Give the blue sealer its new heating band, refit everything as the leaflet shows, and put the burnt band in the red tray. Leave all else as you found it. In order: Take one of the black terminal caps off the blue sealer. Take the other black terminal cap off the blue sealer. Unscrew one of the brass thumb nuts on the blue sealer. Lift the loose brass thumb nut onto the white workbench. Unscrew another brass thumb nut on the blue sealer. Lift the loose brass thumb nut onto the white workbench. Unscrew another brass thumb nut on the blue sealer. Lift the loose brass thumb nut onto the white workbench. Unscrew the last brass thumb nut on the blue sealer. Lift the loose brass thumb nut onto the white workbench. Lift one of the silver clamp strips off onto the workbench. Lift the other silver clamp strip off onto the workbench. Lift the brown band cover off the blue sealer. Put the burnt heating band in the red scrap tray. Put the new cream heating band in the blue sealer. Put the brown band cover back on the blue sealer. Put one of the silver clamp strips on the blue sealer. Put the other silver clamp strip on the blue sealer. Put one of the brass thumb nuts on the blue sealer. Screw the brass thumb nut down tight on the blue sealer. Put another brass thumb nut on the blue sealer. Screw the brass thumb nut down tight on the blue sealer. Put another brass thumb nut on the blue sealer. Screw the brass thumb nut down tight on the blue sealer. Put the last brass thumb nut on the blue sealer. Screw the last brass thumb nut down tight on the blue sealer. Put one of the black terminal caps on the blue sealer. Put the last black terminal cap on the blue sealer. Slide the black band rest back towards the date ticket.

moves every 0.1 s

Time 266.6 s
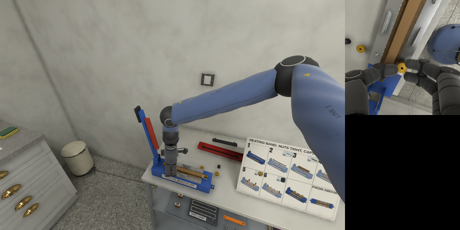C533 R498672380499600500493500400012t500480659i515514660m485514661e591534358

R499500500500543499500e505512501
R499500500500542499500e502507501
R499500499500544500500
R500500499501546500500e508515500
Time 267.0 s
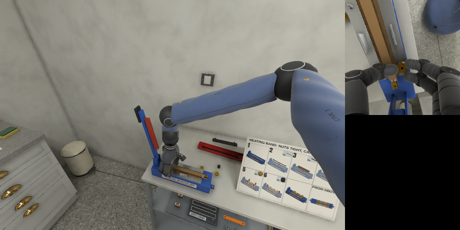C533 R498672380500600500432500427012t500480659i515514660m485513661e593539358

R500500499500546500500
R500500499500547500500
R500500499500547500500e506516500
R500500499500547500500
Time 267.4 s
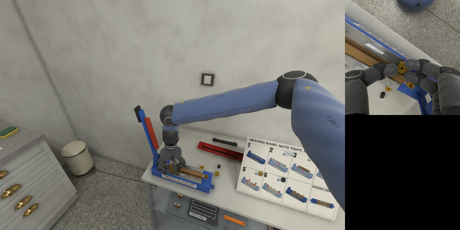C533 R498671380499600500402499482012t500480659i515514660m485514661e596545358

R500500499500546499500
R500500498500546500500
R500500498500547500500e506516499
R500500498500547500500
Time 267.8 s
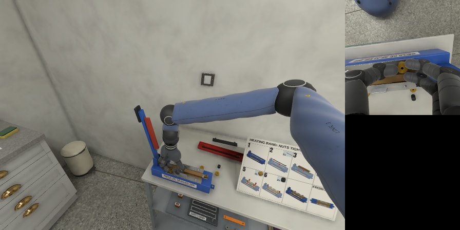C533 R498671380500600500419500559012t500480659i515514660m485514661e598552358

R499500498500547500500e503513501
R499500498500538500500
R499500498500519500500
hold
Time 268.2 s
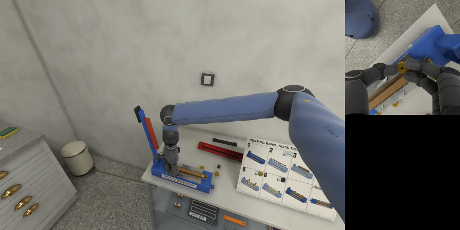C533 R498672380500600500460500592012t500480659i515514660m485514661e599557358

hold
R499500498500498499500t500507497i500494498m500493497e497496501
R499500498500496499500t500503499i500498499m500497499e497492501
R499500498500491500500t500499500i500501500m500501500e499494500
